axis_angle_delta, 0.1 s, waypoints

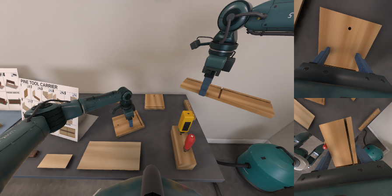R 453 -206 342, 0 0 -100, 82 -57 0, 75. L 543 135 27, 0 0 -100, 89 45 0, 80. Base. Head 2 39. Camera 114 3 556, 78 3 -63, 4 -100 0

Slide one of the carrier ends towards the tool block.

right position: 0.1 0.0 -0.1; rotation: 0.18 0.45 0.87 0.9; gripper: 6.5
left position: 0.1 -1.5 -0.5; rotation: 0.00 0.00 1.00 6.5; gripper: 8.0
base: 0.0 0.0 0.0
